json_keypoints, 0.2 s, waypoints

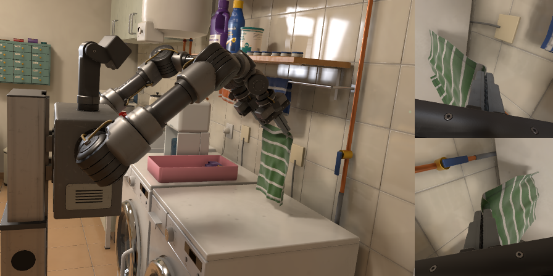R 711 -33 1173, 67 5 -74, -74 -5 -67, 2. L 710 131 1173, 67 -2 -74, 74 -2 67, 2. Base. Camera -50 -1242 1375, 36 92 -18, 93 -35 8
{"right": {"points": [631.2, -38.7, 1262.6, 719.4, -32.5, 1180.7, 703.1, -33.6, 1166.0]}, "left": {"points": [629.8, 133.4, 1262.2, 718.2, 130.5, 1180.4, 701.8, 130.9, 1165.6]}, "base": [0.0, 0.0, 0.000]}

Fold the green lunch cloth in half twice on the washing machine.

{"right": {"points": [627.5, -39.5, 1256.6, 715.0, -33.7, 1174.1, 700.2, -34.7, 1160.8]}, "left": {"points": [626.5, 134.1, 1256.6, 715.4, 131.4, 1175.2, 697.1, 131.9, 1158.8]}}
